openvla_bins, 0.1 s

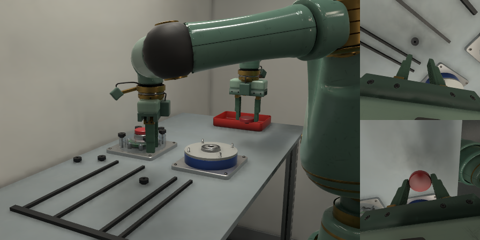R 217 -10 1198, 0 97 24, 90 10 -43, 49. L -69 63 928, 0 97 24, 10 -23 97, 36. Base. Camera 1195, 0 -97 -24

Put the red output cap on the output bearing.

118 131 116 128 127 128 90 124 133 125 128 120 126 84 128 128 128
